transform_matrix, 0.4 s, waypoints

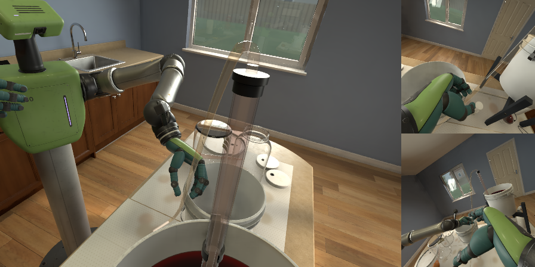R 471 -113 508, -7 91 -40, 97 16 19, 96, tips 15 -12 123, 21 106 124, 4 106 125, -13 107 122, -28 104 102. L 730 128 289, 49 -56 -67, -70 -71 8, 22, tips 16 -31 123, 21 -66 125, 4 -69 125, -12 -68 122, -27 -70 109. Camera 1005 -149 689, -57 64 -51, 70 71 11
right matrix: -0.234 0.969 -0.074 0.471 0.377 0.161 0.912 -0.113 0.896 0.186 -0.403 0.508; gripper: 0.096; thumb: 0.015 -0.012 0.123; index: 0.021 0.106 0.124; middle: 0.004 0.106 0.125; ring: -0.013 0.107 0.122; little: -0.028 0.104 0.102
left matrix: 0.519 -0.702 0.489 0.730 -0.427 -0.708 -0.563 0.128 0.741 0.083 -0.667 0.289; gripper: 0.022; thumb: 0.016 -0.031 0.123; index: 0.021 -0.066 0.125; middle: 0.004 -0.069 0.125; ring: -0.012 -0.068 0.122; little: -0.027 -0.070 0.109

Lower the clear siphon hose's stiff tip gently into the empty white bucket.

left matrix: 0.519 -0.701 0.489 0.730 -0.427 -0.709 -0.562 0.129 0.741 0.083 -0.667 0.289; gripper: 0.017; thumb: 0.015 -0.032 0.124; index: 0.021 -0.063 0.125; middle: 0.004 -0.065 0.125; ring: -0.012 -0.063 0.122; little: -0.028 -0.064 0.109
